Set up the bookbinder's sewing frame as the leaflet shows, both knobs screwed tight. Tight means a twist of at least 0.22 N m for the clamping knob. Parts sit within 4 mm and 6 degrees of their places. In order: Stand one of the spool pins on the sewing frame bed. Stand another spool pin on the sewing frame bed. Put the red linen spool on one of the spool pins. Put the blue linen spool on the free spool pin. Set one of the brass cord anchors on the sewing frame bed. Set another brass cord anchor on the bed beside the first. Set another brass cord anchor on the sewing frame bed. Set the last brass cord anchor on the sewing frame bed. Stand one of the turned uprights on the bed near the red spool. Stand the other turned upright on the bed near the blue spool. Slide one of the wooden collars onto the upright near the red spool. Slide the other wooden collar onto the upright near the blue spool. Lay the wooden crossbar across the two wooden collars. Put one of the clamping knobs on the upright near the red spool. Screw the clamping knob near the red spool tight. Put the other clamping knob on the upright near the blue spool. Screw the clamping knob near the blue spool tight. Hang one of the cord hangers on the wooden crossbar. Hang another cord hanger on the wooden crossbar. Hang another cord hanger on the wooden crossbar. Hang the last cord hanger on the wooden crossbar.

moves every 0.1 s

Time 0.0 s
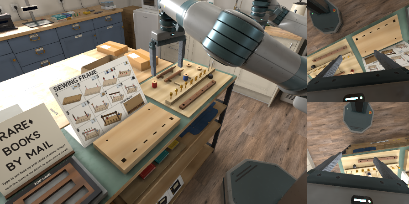C539 R623608480500600500415500448128e680578531 L514606426500600500414500448128e543543346

R502499500 L502499499500500500460
R507499503e508495504 L502499499500500500460
R516499508e519489509 L502499499500500500460
R528498516e539479517 L502498500500500500460
R540498523e555470520 L502498500500500500460
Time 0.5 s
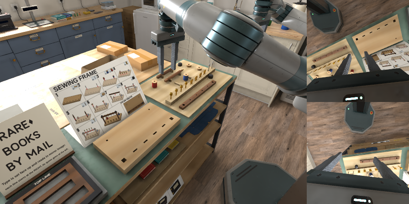C539 R629608484500600500415500448128e686574534 L514606426501600500414500448043e543543346

R548498529e570464521 L502498500500500501471
R553499532e579461517
R556499532e583461511
R556499532e580473508 L501499499500500500500
R556498532e573491508
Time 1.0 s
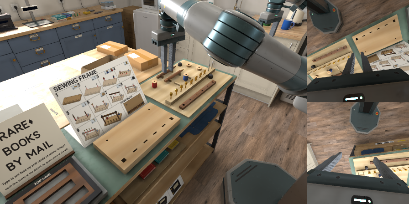C539 R652608497500600500415500448128e719558541 L514606426500600500414500448024e544543345

R556499533e567506508
R556500534e564514506
R556500533e565513502
R557499533e569506495
R557498532e568505491
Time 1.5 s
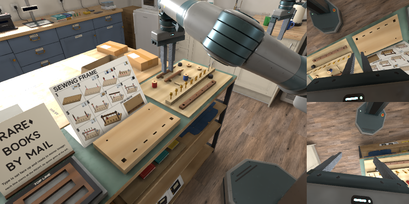C539 R675608512500600500415500448128e749561542 L514606426500600500414500448024e543543346

R555498531e563509489
R551499529e555513489
R542500525
R532500520
R521500512
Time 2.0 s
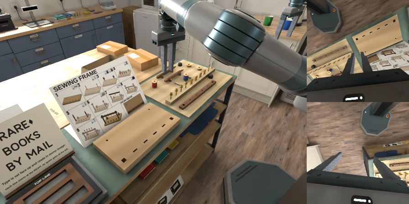C539 R694608523500600500415500448128e773566537 L515606426500600500414500448024e543543346

hold
R505499501 L501499499
hold
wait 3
R501499499 L502498499
R502499499 L503498499
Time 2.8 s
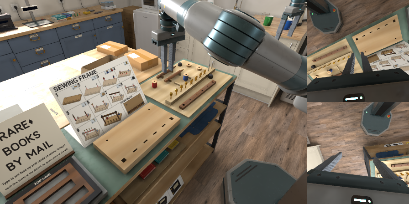C539 R696608524500600500415500448128e775567536 L515606426500600500414500448024e543543346

hold
R502499499 L502498499
hold
hold
R501498499 L501497499
R501493499e499494500 L501493499e500493502
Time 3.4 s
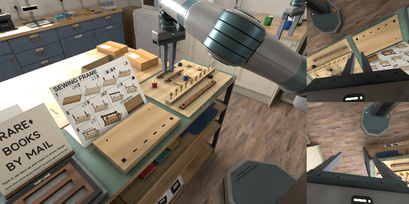C539 R696607524500600500415500448128e775567536 L515605426500600500414500448024e544543345

R501486499e499487500 L501485499e500486502
R501477499e499480500 L501477499e500478503
R501471499e498475501 L502470499e500474503
R501469500e498473501 L502469499e500472503
R501470500e498473501 L501470499e500471503
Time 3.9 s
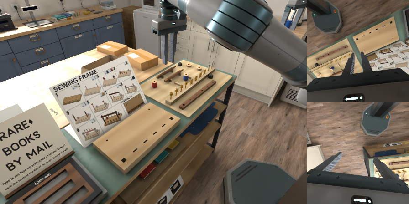C539 R696597524500600500415500448128e775558536 L515595426500600500414500448024e544535345

R501472500e499474501 L501472499e500472503
R501473499e499475500 L501473500e500473503
R501476499e499476500 L501475500e499475503
R501476499e499476501 L501475499e499475503
R501474499e499475501 L501474499e499474502
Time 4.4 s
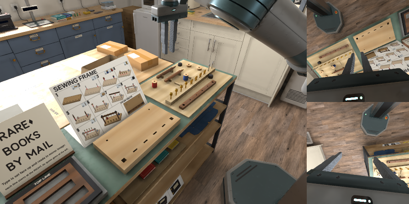C539 R696586524500600500415500448128e775547536 L515584426500600500414500448024e544524346

R501473499e499474501 L502473499e499473502
R502473499e500474500 L502472499e500472502
R502474499e500475500 L502474499e500473503
R502476500e500477500 L501475499e499475503
R501480500e500479501 L501479499e498477502
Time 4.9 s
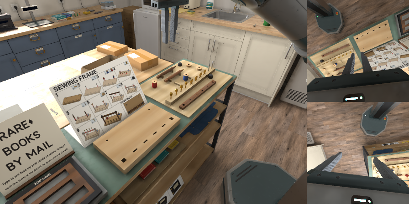C539 R696575524500600500415500448128e775536536 L515573426500600500414500448024e544512346

R501487500e500484501 L501486500e498483502
hold
hold
hold
hold
hold
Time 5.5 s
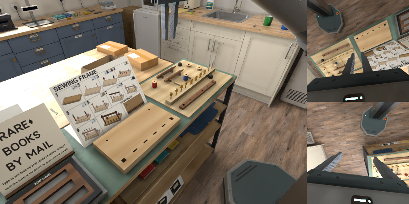C539 R696573524500600500415500448128e776532536 L515571426500600500414500448024e544508345

B507498500
B518495500
R500500502 B530491500
B540489500
B547487500
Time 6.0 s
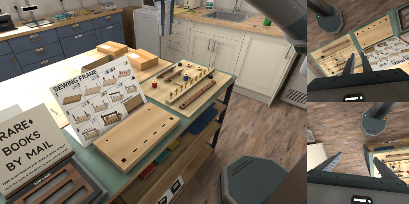C539 R692572538500600500415500448128e772532548 L511570440500600500414500448024e540508358

B549486501
B547486501
B543488500
B535490500
B523493500
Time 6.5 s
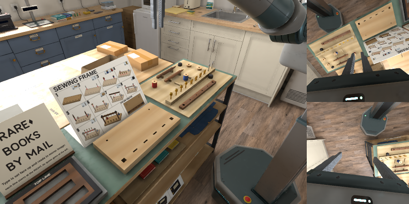C539 R685573561500600500415500448128e766532572 L505571463500600500415500448024e534508380

B511497500
hold
hold
hold
L500500501
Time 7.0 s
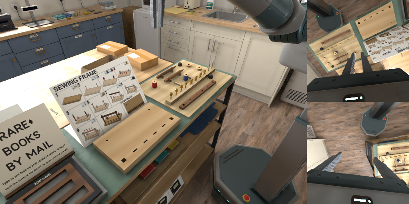C539 R685572561500600500415500448128e765532574 L504570463500600500415500448024e533508383

hold
hold
hold
hold
hold
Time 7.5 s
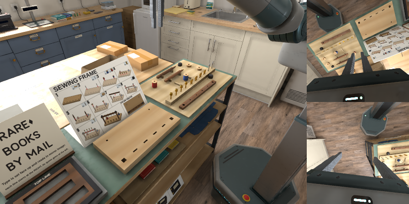C539 R685572562500600500415500448128e765532575 L504570464500600500415500448024e533508383

hold
L500501498
L499503496500499499500
R501500500 L498505493501498499500
L497508489502498499500e499508492
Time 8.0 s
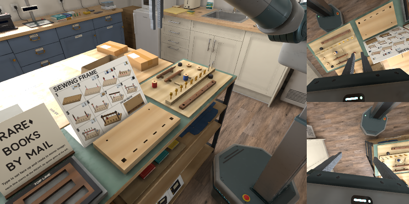C539 R685573562500600500415500448128e765532574 L503572462501600501415501447024e533510382

L496511486502498498500
L496514484502497498500
L495517483502497497500e497518486
L495522482502496497500e497521484
L496526482503497496500e497524483
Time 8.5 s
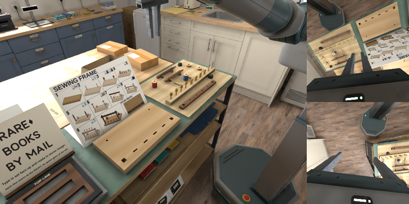C539 R685572562500600500415500448128e765532574 L501580456505600504418506443024e532517375

L498529482503497495500e497528482
L500533484504497494500e496532483
L502537487504497494500e495536485
L505541491504498494500e494540488
L508545495504500493500
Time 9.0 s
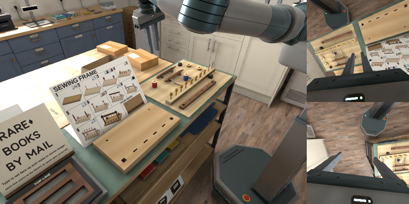C539 R685572562500600500415500448128e765532575 L501596450514598511421517441024e530532367

L512547500504501493500
L516549506504502492500e493550497
L520550513505503492500e492552502
L525551521505505492500
L529550528505507492500e490559515
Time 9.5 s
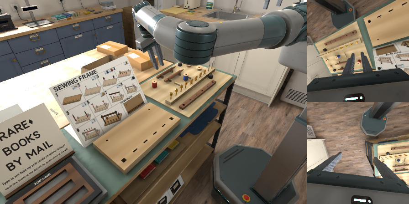C539 R685573562500600500415500448128e765532575 L508617455526595517422531446024e527553366

L535548535505508492500e490560522
L538544542505510493500e490556529
L543541548505512494500e490552535
L547535553506514495500e490547543
L551531557506515496500e490541549
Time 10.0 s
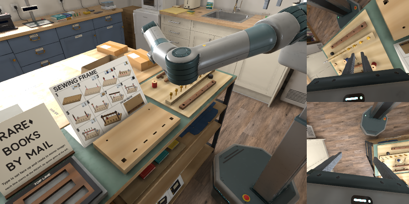C539 R685572562500600500415500448128e765532575 L525636474539590518418543463024e523576379

L553525559505516497500e491537554
L555520560505517498500e492532559
L557515559505518500500e494527563
L558510558505519501500e495519566
L559506555505520503500e497513568
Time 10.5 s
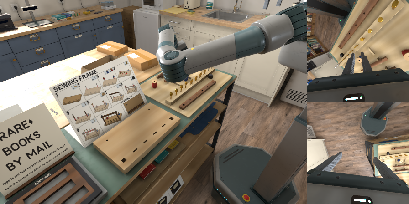C539 R685573562500600500415500448128e765532574 L549645500544589512412546489024e520589404

L558502552505521504500e498505569
L557499547504521505500e500498569
L554497543504520507500e502492568
L551496538504520508500e505487567
L547495534504520509500e507484564
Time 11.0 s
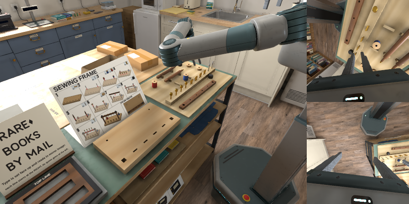C539 R685573562500600500415500448128e765532574 L573645520539592504409537519024e520588433

L543494529503519509500e509480561
L538493526503518510500e511477558
L534493522503517511500e512475553
L530494519503516511500e513472549
L526494515503515511500e514472545
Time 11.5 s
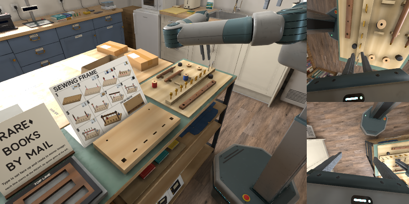C539 R685573562500600500415500448128e765532574 L588642530524597499413522544024e525578457

L521494513502514511500e514472540
L517495511502513510500e515472537
L514495509502511510500e514475531
L511496507502510509500e513477526
L508496506501508509500e513479524
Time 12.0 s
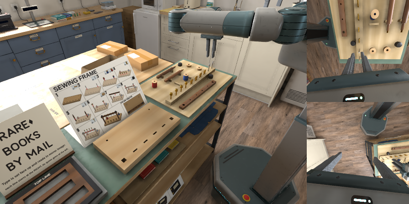C539 R685572562500600500415500448128e765532574 L595641535509600499420508560024e531567472

L506496504501507507500e511481519
L504497504501506506500e510486516
L503497503501505505500e508487513
L502498501501504504500
L501498500
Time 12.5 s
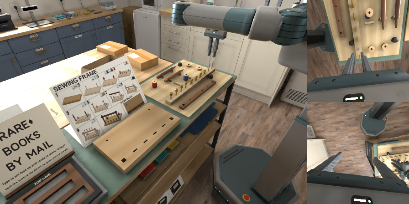C539 R685573562500600500415500448128e765532574 L597640537501600500425500566024e535560479

L500497500500501501500
hold
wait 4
L499500498
L498500498
hold
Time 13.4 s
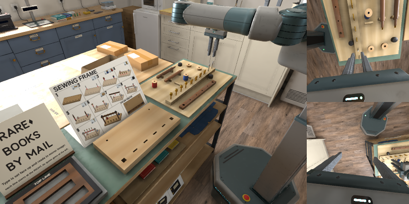C539 R685573562500600500415500448128e765532574 L596640537500600500425500566024e535559480

hold
hold
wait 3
L500508498
L501516498
L501524498
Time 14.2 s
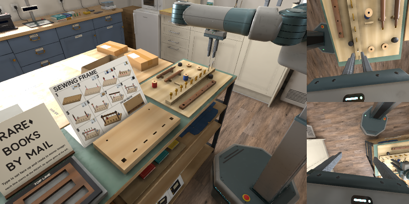C539 R685573562500600500415500448128e765532574 L596641537500600500425500566024e535561479

L501527499
L500528499
L500528499
L500528499
L500528499
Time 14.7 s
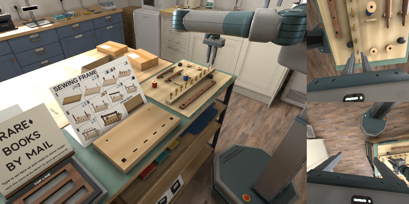C539 R685573562500600500415500448128e765532574 L597655537500600499425501567024e536569480

L499525499
L499521499
L500513499
L500506499
hold
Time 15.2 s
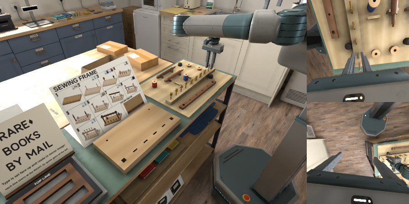C539 R685573562500600500415500448128e765532574 L596663537500600500425500567024e537574480

L500499499501500500476
Le500496501
hold
hold
hold
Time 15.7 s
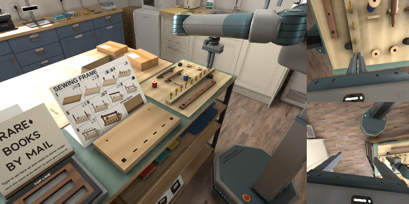C539 R685573562500600500415500448128e765532574 L596663537500600500425500566007e537573480

hold
L500487499
L500475498
L498460496
L494454491
L481459479
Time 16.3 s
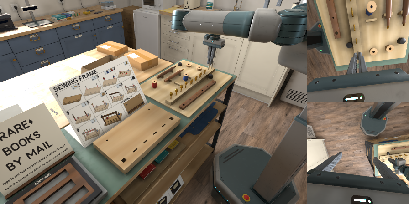C539 R685573562500600500415500448128e765532574 L596652537500600501425500566007e535567479

L469470466
L458483456
L453491451e471491443
L452495449
L452496449
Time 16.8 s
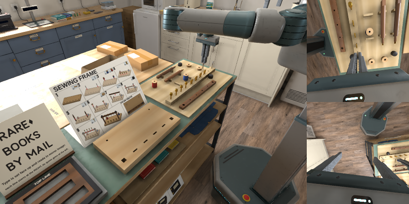C539 R685573562500600500415500448128e765533574 L579644520500600501425500567007e523561457

L453497448
L452497449
L452496449e488496431
L452496449e492495431
L453497449
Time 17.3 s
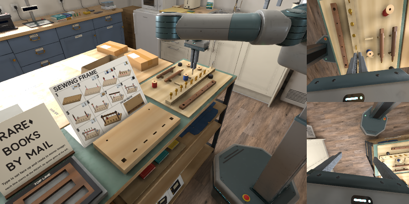C539 R685572562500600500415500448128e765532574 L558642498501600501425500567007e515560425

L454498449
L454498449
L454497449
L453497449
L453497449
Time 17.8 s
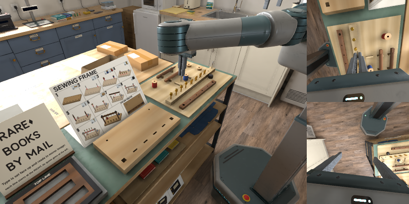C539 R685573562500600500415500448128e765532574 L537642476501600501425500567007e517560394

L453498449
L454499449
L454499449
L453500449
L453501449
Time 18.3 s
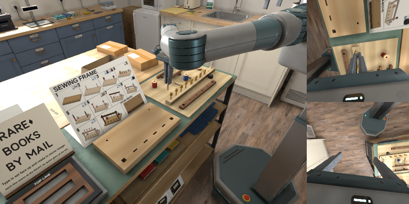C539 R685572562500600500415500448128e765532574 L516642455501600501425500567007e525561370

L453502449
L454502449e518503471
L454503449e516503475
L454504449e514504480
L454505450e512502484
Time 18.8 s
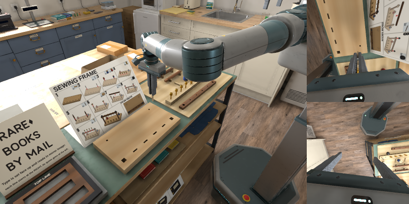C539 R685572562500600500415500448128e764533574 L496643433501600501425500567007e532561357

L454505450e508502489
L454505450e506502492
L454505451
L454505451
L453505451
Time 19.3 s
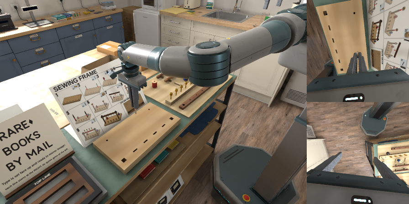C539 R685573562500600500415500448128e764532574 L475646412501600501425500567007e535562354

L453505451
L453504450
L454505450
L456507453
L460509458
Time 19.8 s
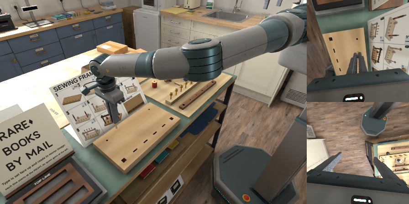C539 R685572562500600500415500448128e764532574 L456649393501600501425500567007e531562360

L471513469
L483515481
L493512492
hold
hold
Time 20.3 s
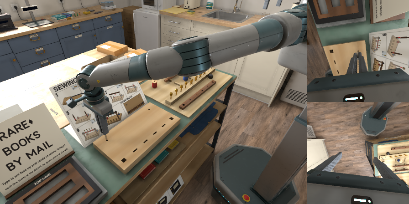C539 R685573562500600500415500448128e765532574 L446655382501600500425500566007e526563367

hold
hold
hold
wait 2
L503498501
L504497501
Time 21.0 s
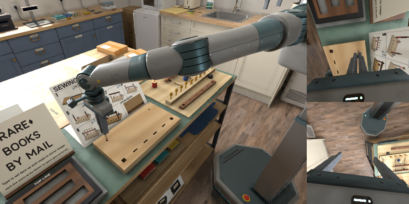C539 R685572562500600500415500448128e765532574 L446655382500600500425500567007e526563368

hold
hold
hold
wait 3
L500502500
L499505501499500501500
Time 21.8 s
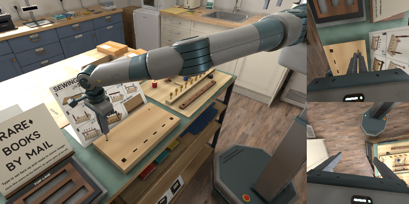C539 R685572562500600500415500448128e765532574 L446655382500600500425500567007e527563367

hold
L501502500
hold
hold
hold
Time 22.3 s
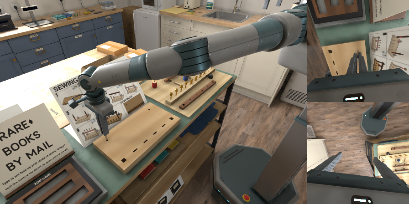C539 R685572562500600500415500448128e765532574 L446657383500600499425500567007e526563368

hold
L501498500
hold
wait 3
L502500499
hold
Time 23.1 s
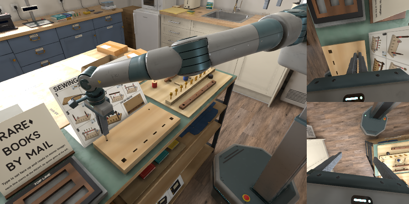C539 R685572562500600500415500448128e765532574 L446657383500600500425500567007e526563368

L501501499
L501501500
L501502500
L502502500
L502502500
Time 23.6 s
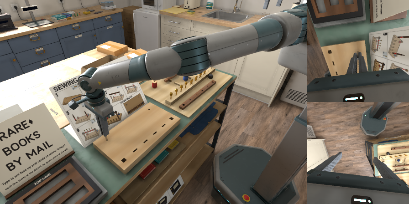C539 R685572562500600500415500448128e765532574 L446658383500600500425500566007e526563369

L502503500
L501503500
L501504500
L501504500
L502504500
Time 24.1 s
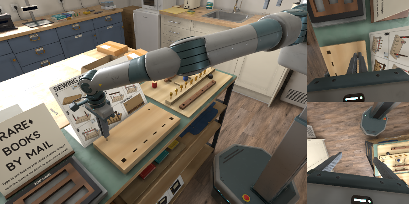C539 R685572562500600500415500448128e765532574 L446660383500600499425500567007e526564370

L502504500
L502504500
L501504499
L501503499
hold
